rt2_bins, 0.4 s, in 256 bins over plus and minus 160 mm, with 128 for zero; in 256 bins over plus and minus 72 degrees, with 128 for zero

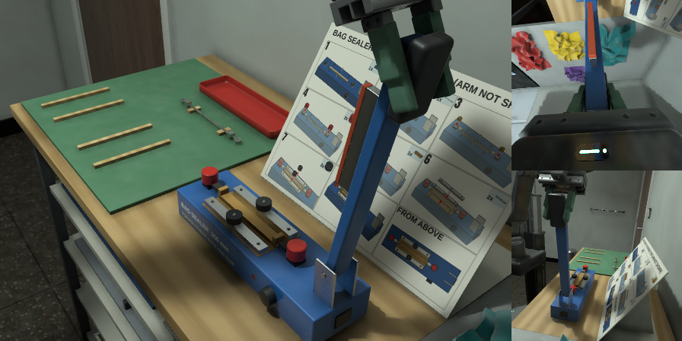R 528 552 369, 51 4 -86, -7 100 0, 40. Base. Camera 816 198 571, -70 45 -55, 53 85 1

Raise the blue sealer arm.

0 137 129 125 128 131 128 181 128 128 128
